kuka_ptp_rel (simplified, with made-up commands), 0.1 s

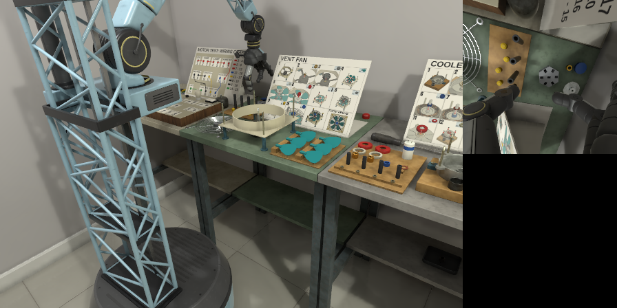R joints 2 40 -4 105 10 32 -18, 731 -44 928, 7 4 -100, 99 10 7, 58, tips 0 -51 175, 30 125 156, 0 31 160, -30 125 156. Torso joints 555. Camera -541 -923 1322, 68 58 -45, 61 -79 -8

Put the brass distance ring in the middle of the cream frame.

PTP_REL {A1 -2.30, A2 1.55, A3 -2.57, A4 -1.66, A5 2.12, A6 1.14, A7 7.52}
GRIP(43.1)
SET_thumb({thumb_x 0.0, thumb_y 3.8, thumb_z -4.8})
